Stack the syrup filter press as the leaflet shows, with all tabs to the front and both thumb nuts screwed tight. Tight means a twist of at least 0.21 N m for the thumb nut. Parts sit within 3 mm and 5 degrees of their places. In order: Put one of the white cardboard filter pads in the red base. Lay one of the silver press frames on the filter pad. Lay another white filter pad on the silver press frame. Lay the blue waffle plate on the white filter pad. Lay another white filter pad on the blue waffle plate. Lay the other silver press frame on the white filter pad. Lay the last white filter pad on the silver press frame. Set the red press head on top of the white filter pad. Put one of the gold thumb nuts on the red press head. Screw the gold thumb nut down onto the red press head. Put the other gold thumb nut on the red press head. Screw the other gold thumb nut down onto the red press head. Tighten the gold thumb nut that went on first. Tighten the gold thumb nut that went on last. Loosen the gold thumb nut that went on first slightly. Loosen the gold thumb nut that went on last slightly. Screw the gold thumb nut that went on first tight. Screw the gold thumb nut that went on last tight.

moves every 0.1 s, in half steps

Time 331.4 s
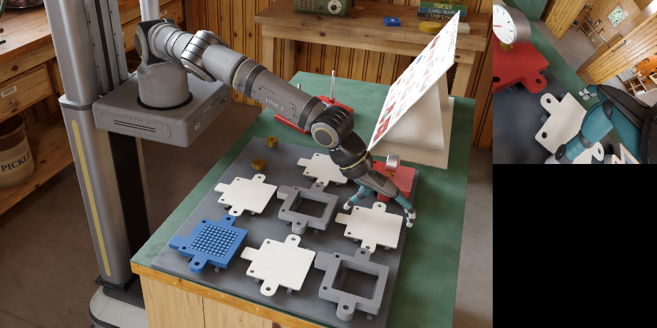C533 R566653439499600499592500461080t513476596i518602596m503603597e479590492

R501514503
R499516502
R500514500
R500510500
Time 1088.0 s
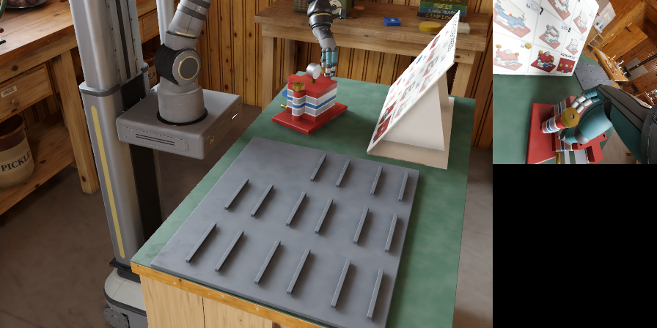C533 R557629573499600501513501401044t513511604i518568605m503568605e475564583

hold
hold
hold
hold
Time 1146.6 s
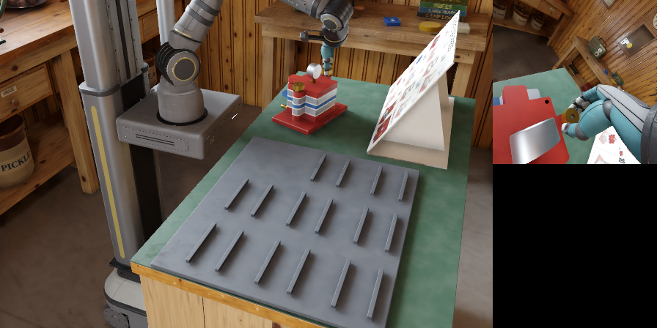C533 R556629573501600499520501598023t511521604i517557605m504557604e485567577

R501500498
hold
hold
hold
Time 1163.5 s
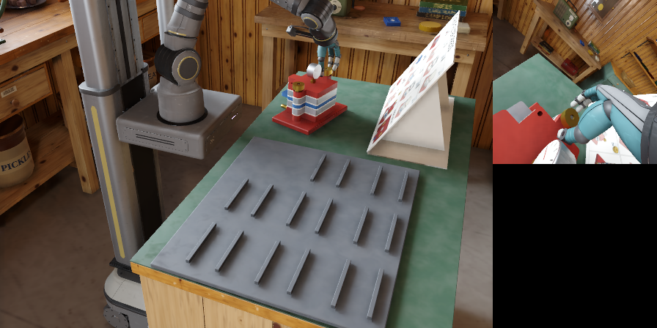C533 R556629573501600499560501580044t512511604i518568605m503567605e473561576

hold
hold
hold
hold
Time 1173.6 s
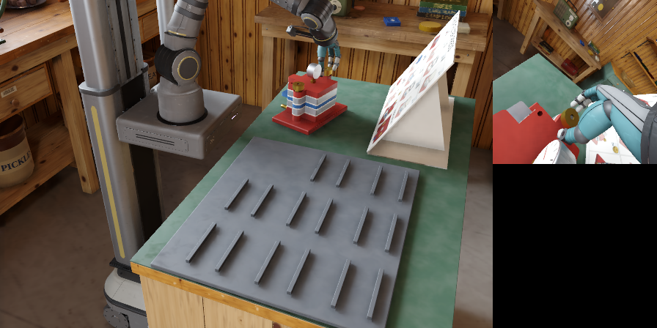C533 R556629573501600499560501580044t512511604i518568605m503567605e473561576

hold
hold
hold
hold
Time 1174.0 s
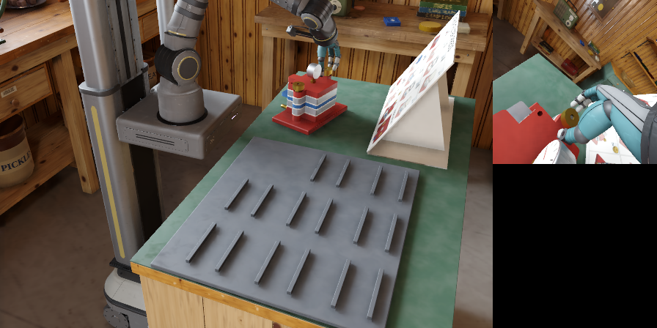C533 R556629573501600499560501580044t512511604i518568605m503567605e473561576

hold
hold
hold
hold
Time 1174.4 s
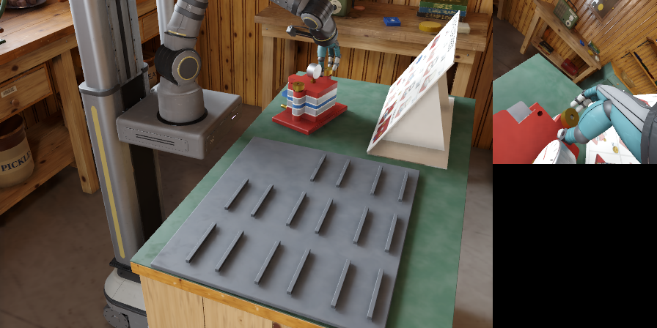C533 R556629573501600499560501580044t512511604i518568605m503567605e473561576

hold
hold
hold
hold
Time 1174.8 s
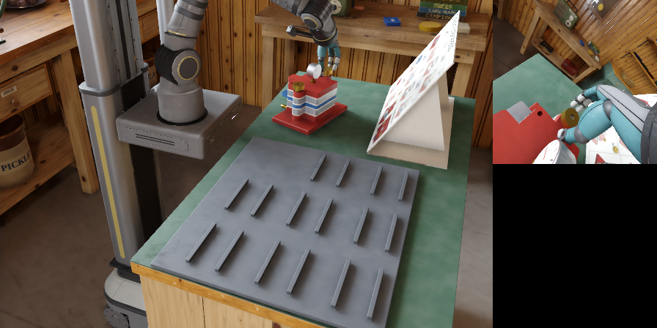C533 R556629573501600499560501580044t512511604i518568605m503567605e473561576

hold
hold
hold
hold
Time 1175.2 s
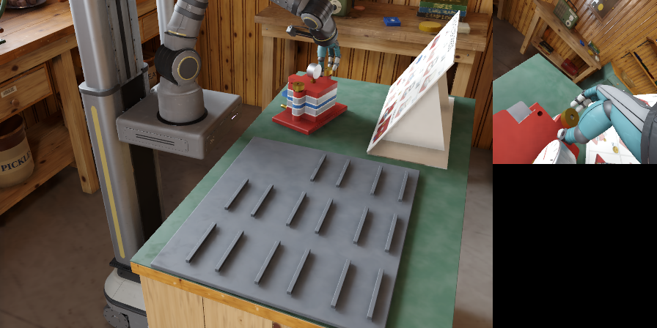C533 R556629573501600499560501580044t512511604i518568605m503567605e473561576

hold
hold
hold
hold
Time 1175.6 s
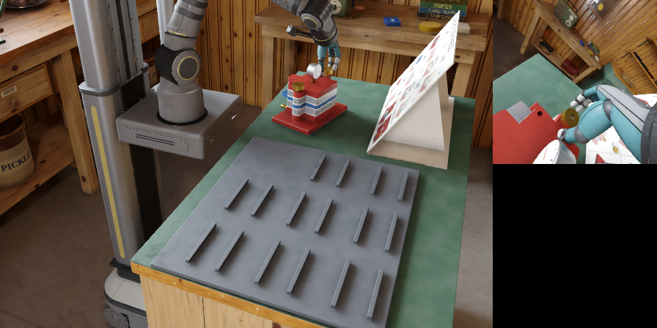C533 R556629573501600499560501580044t512511604i518568605m503567605e473561576

hold
hold
hold
hold
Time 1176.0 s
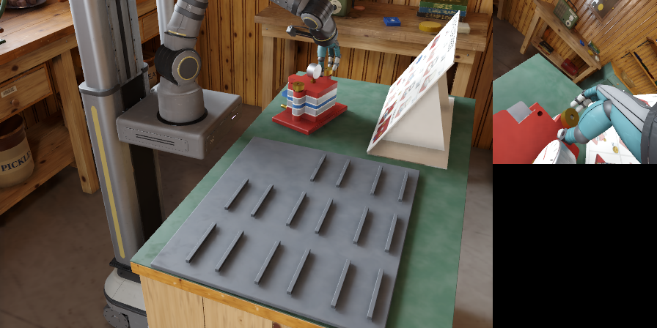C533 R556629573501600499560501580044t512511604i518568605m503567605e473561576

hold
hold
hold
hold
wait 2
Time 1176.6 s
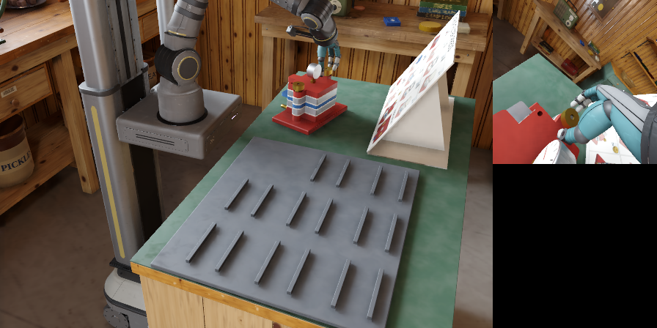C533 R556629573501600499560501580044t512511604i518568605m503567605e473561576

hold
hold
hold
hold
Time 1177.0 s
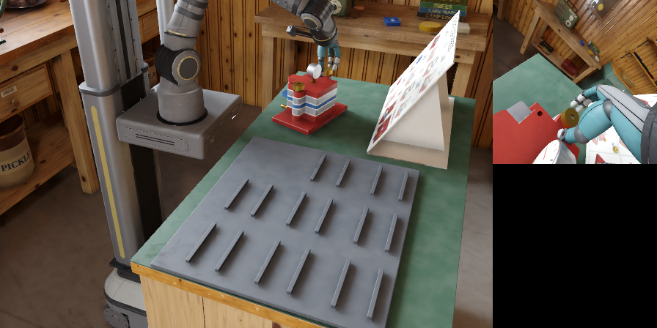C533 R556629573501600499560501580044t512511604i518568605m503567605e473561576

hold
hold
hold
hold
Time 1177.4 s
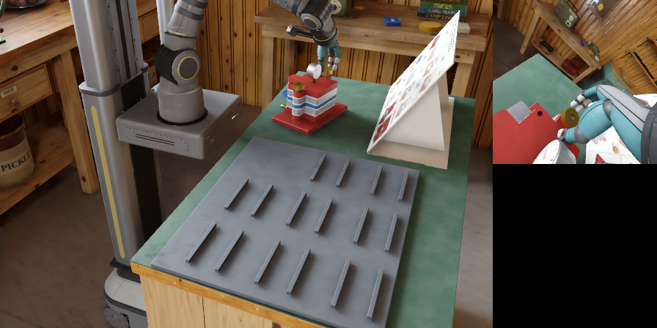C533 R556629573501600499560501580044t512511604i518568605m503567605e473561576

hold
hold
hold
hold
hold
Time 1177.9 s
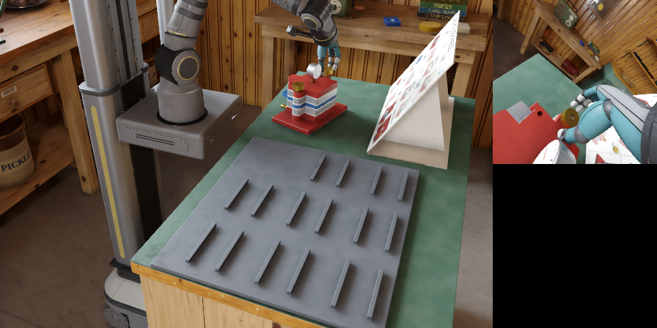C533 R556629573501600499560501580044t512511604i518568605m503567605e473561576

hold
hold
hold
hold
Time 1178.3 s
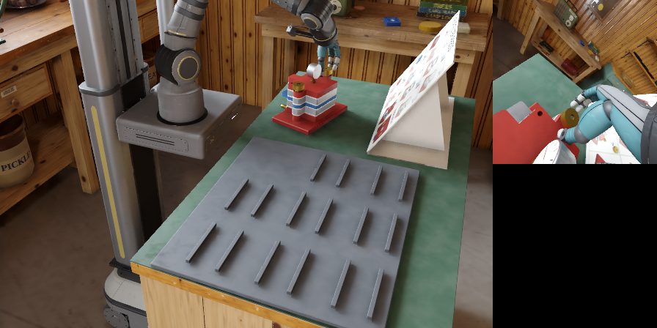C533 R556629573501600499560501580044t512511604i518568605m503567605e473561576

hold
hold
hold
hold
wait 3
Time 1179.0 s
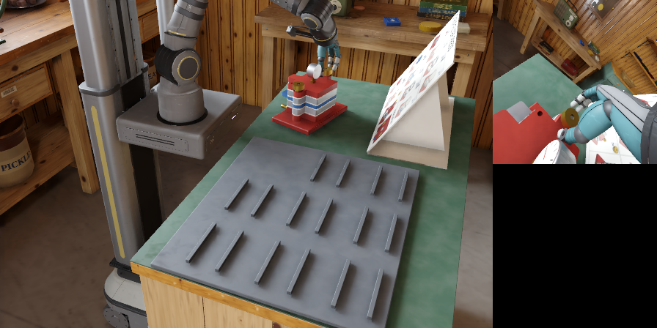C533 R556629573501600499560501580044t512511604i518568605m503567605e473561576

R499500497500492500500
R499500497500484500500
R499500497500472500500
R499500497500464500500
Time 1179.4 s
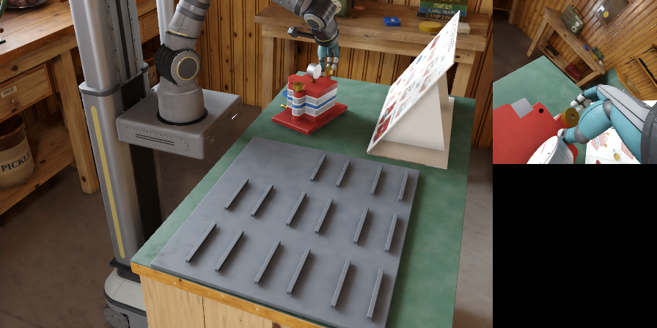C533 R556629573501600499551501586044t512511604i518568605m503567605e475562577

R499500497500458500500
R501500498500456500500
R501500498500456500500
R501500498500456500500e544524509
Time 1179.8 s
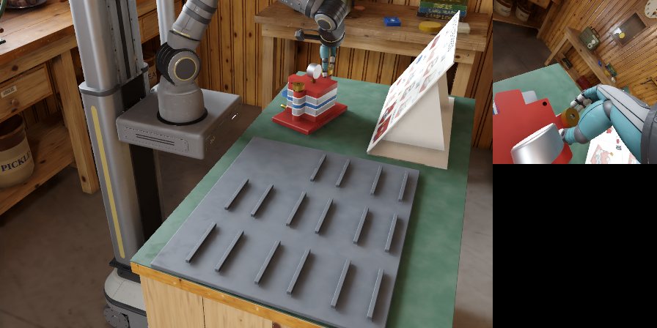C533 R556629573501600498531501595044t512511604i518568605m503567605e482565577

R501500498500456500500
R501498498500456500500
R501498498500456500500
R499498497501456503500
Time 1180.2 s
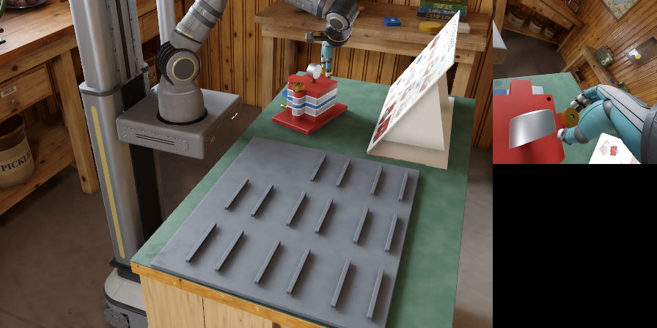C533 R556629573502600499501501600044t512511604i518568605m503567605e488569578

R501500498501456503500
R501500498500456500500
R501500498500456500500
R500500500500456500500
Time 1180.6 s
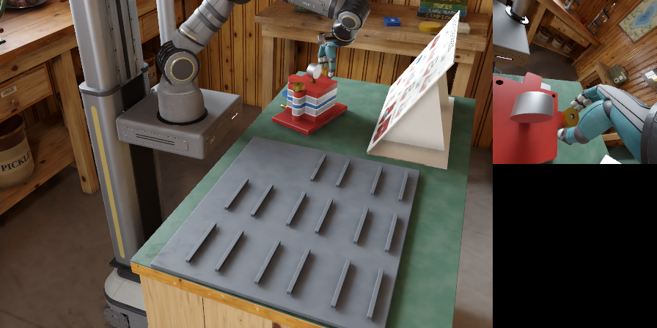C533 R556629573501600499475501597044t512511604i518568605m503567605e494573577

R500500500500462500500
R500500500500472500500
R499500497500484500500
hold
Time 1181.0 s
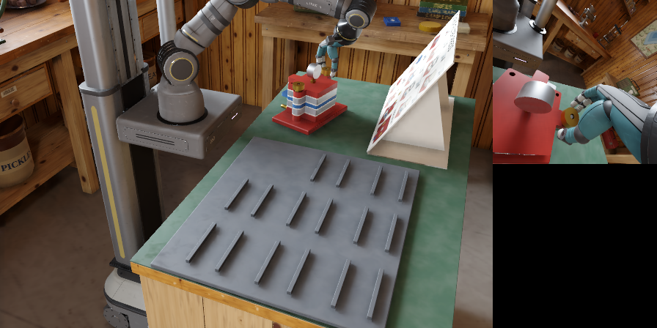C533 R556629573502600499460501592044t512511604i518568605m503567605e497576576

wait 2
Rt500503500i499497500m500498500
Rt500509500i499492500m500492500
Rt500512500i500488500m500488500
Rt500512500i500488500m500488500
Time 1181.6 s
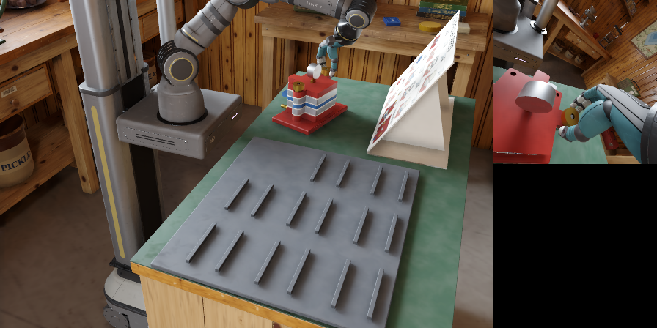C533 R556629572501600499460501592031t512517604i518561605m504561605e497576576

Rt500502500i500499500m500499500
Rt501512497i499494498m500499499
Rt503523492i499487495m500496497
Rt503528490i499483494m500492497
R500498500500504500500t503526490
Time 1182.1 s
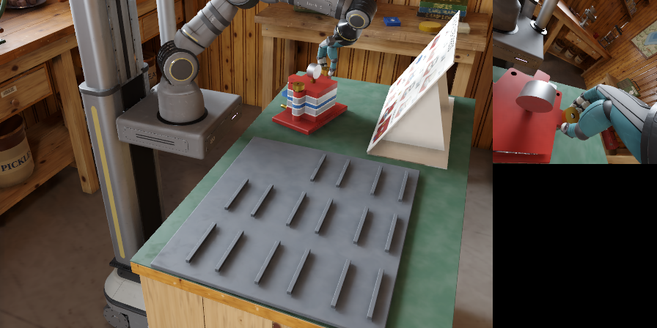C533 R556629572501600499460501592024t512522604i517558605m503558604e497576576

R500498500500520500500t503527490i499480494m501490497
R498498499500538500500e480484506
R498498499502536501500
Rt504525491i500483494m500492497
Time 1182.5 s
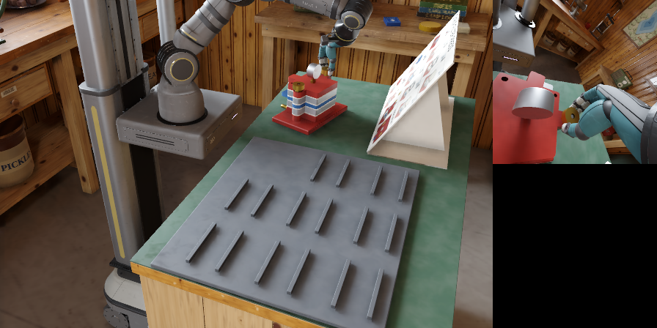C533 R556629573501600499475501597023t511521604i517558605m504557605e495574577

Rt504520494i500487496m500494498
Rt505523492i500485495
Rt505525491i499483495m500492498
R498498499500504500500t506528489i499481494m500491497
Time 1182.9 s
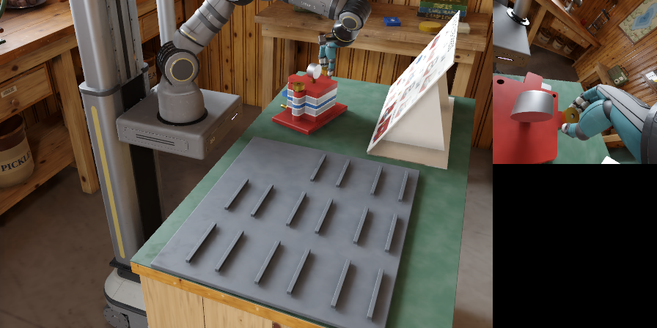C533 R556629573501600500477501597023t511521604i518558605m503557605e494574577

R498498499500522500500
R498498499500540500500i499481493
R498498499500536500500
Rt505525491i499483494m501493497
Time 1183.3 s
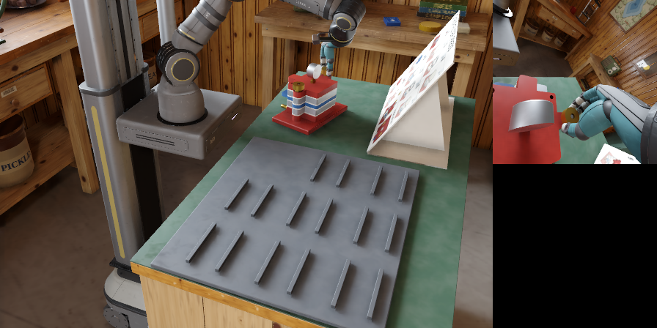C533 R556629573501600499494501600023t511521604i518557605m503556605e491571577

Rt505527490i499482494m501492497
R498498499500502500500t505528489i499481493
hold
Rt506528489
R498498499500506500500
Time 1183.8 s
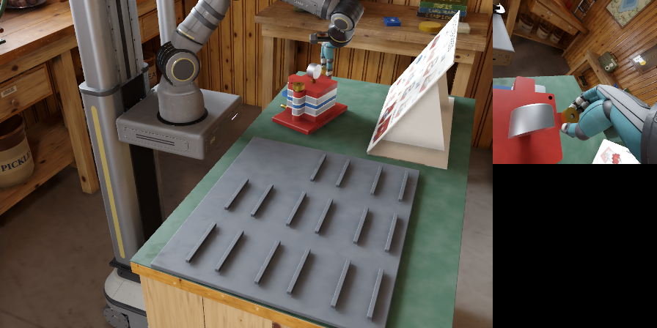C533 R556629573501600499497501600023t511521604i518557605m503556605e490571577

R498498499500524500500
R498498499500538500500
R498498499500534500500
hold
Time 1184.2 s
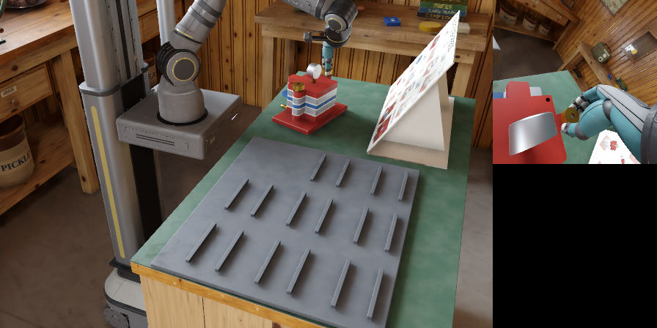C533 R556629573501600499513501599023t512521604i518557605m503556605e487568577

hold
hold
R500498500501514498500
R500498500501526498500e478488506
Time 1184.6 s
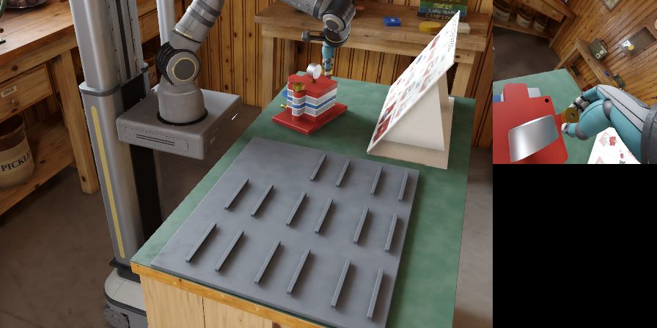C533 R556629573501600499517501599023t512521604i518557605m503556605e486568577

R498498499500526500500
hold
hold
Rt509529489
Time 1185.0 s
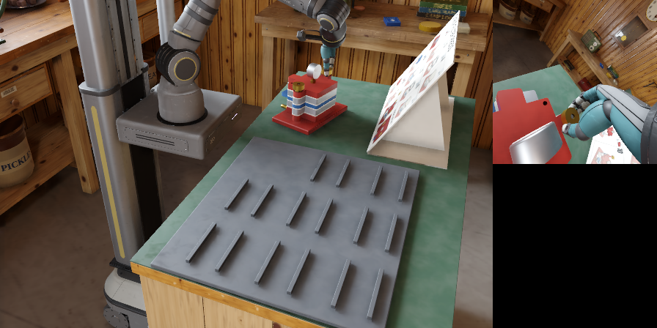C533 R556629573500600499528501596023t510521604i518557605m504557605e483566578

hold
hold
hold
R500498500
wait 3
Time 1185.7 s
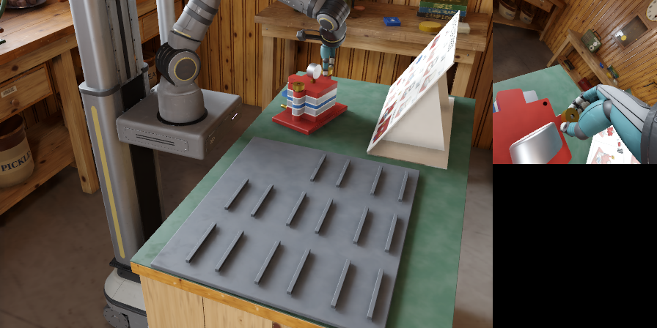C533 R556629573500600499528501596023t513521604i518557605m504557605e483566578

R500498500500514500500
R500498500500526500500
R500498500501524498500
hold
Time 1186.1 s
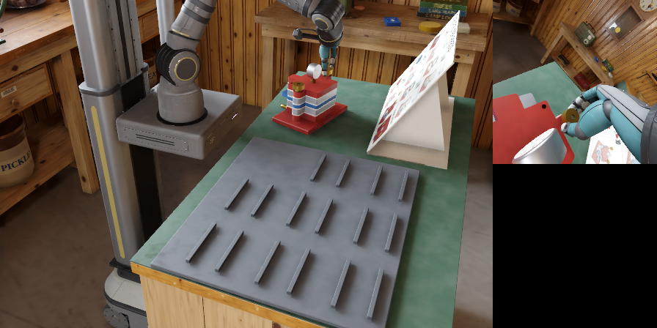C533 R556629573501600499538501592022t512521604i518556605m504557605e480565578

hold
R503498499500502500500
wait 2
R503498499500514500500
R503498499500522500500
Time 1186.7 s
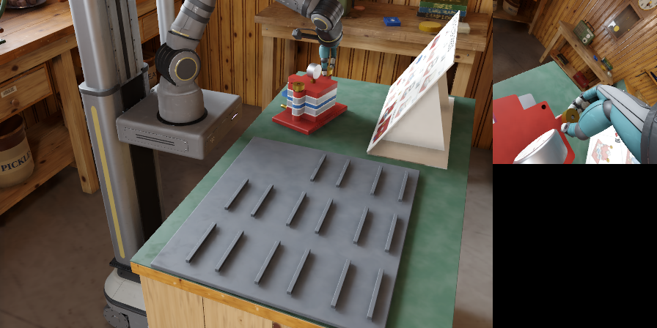C533 R556629573501600499539501592022t512521604i518556605m504557605e480564578

R503498499500522500500
hold
R503498497
hold
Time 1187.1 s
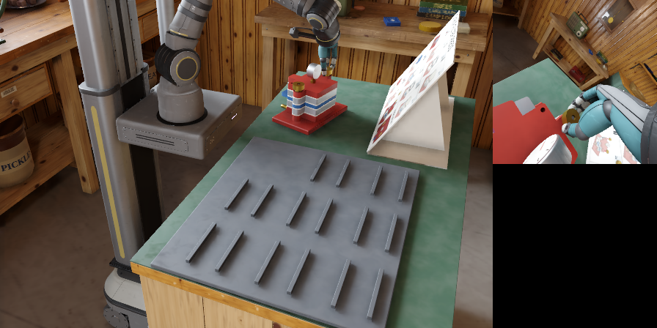C533 R555629573500600499548501588022t511521604i519555605m504557605e477563577

hold
R503498497500514500500t510529488i498484494m500490496
R503498497500524500500
R503498497501522498500
R504498495501514498500
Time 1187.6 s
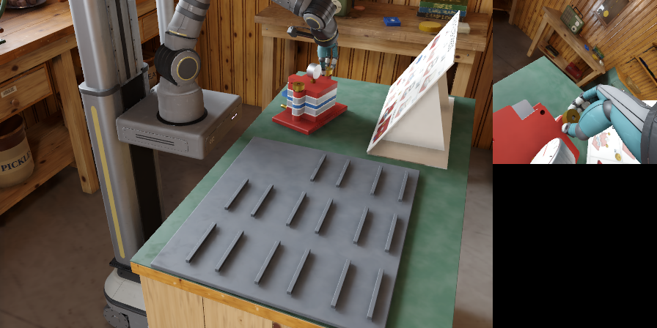C533 R555629573500600499554501584022t511522604i519555605m504558605e475562577

R504498495
hold
hold
R506498496500514500500
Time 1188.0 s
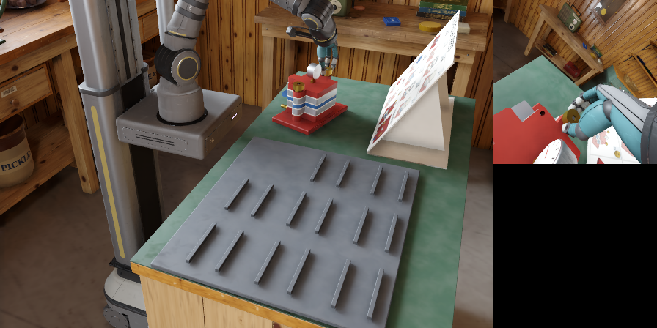C533 R555629573500600499557501582022t511522604i519555605m504558605e474562576

R506498496500524500500
R506498496500524500500t512529488
hold
hold
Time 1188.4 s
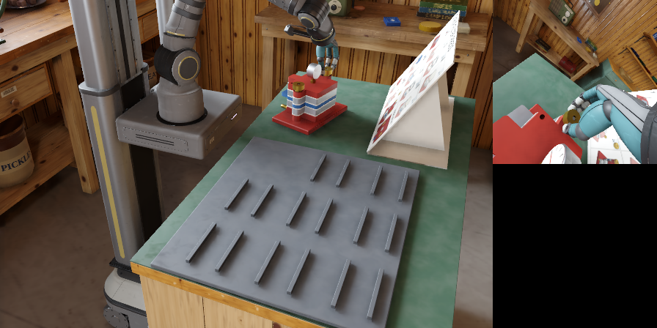C533 R555629574500600499564501576022t510522604i519555605m504558605e471561575

hold
Rt511523492i498489496m500491497
Rt504508498i499496499m500497499
Rt500499500i500501500m500501500
Rt500499500
Rt501499500i500502500m500502500
Rt501499500i500502500m500503500
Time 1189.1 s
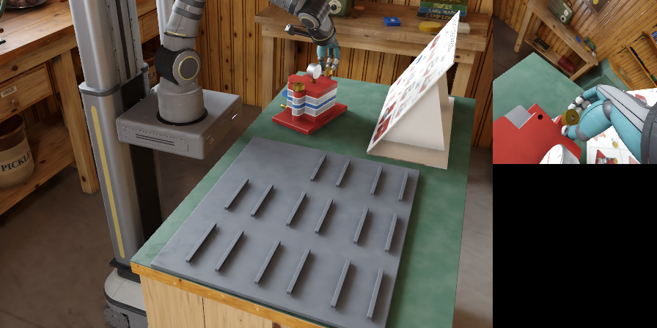C533 R556629573500600499565501576028t510518604i519557605m504560605e471561575

Rt501494500i500505500m500506500
Rt502490500i499511500m500509500
Rt502492500m499506500
Rt502496500i499506500m499503500
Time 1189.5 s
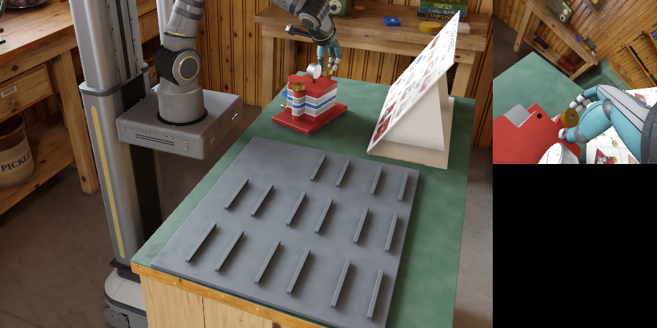C533 R556629573500600499566501575044t511511604i518566605m504568605e471561575

Rt501500500i499501500
R500498500
hold
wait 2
R501488498
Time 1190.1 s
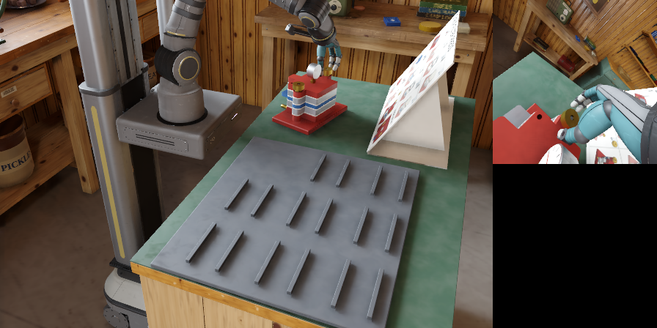C533 R556629573500600499566501575044t512511604i517567605m503568605e471561575

R502476496
R502458496
R501444498
R497430497500504500500
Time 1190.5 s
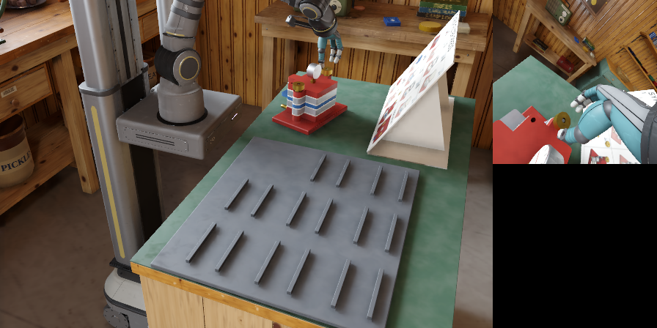C533 R556622573500600499566501575044t512511604i517567605m503568605e469560574

R494422493500508500500
R486440483500520500500
R477468472499532502500
R472490468499542502500
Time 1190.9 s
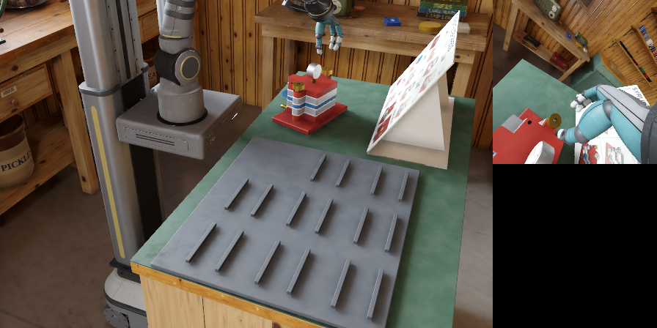C533 R554613571500600499573501568044t512511604i517567605m503568605e462558568

R471498467500544500500e430498421
R472498468500544500500
R472496468501544498500
R473496466500544500500
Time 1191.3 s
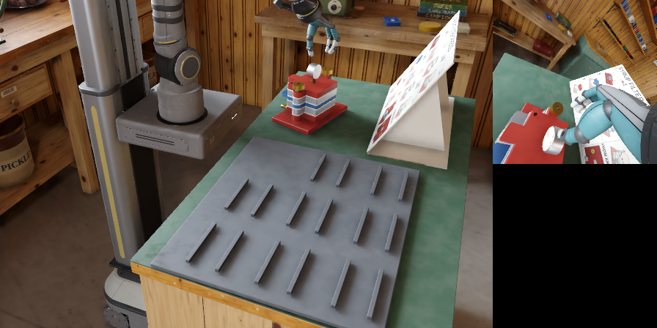C533 R549613566499600499588501547044t512511604i517567605m503568605e451558557

R473496466498544499500
R471500466498544499500
R471500467500544500500
R471500467500544500500
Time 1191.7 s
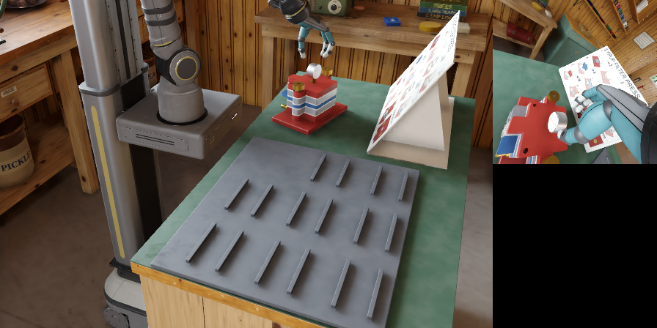C533 R544612559500600499598501519044t512511604i517567605m503568605e442560555

R473498466500544500500
R474498465500544500500
R474498465500544500500
R472502464499542502500
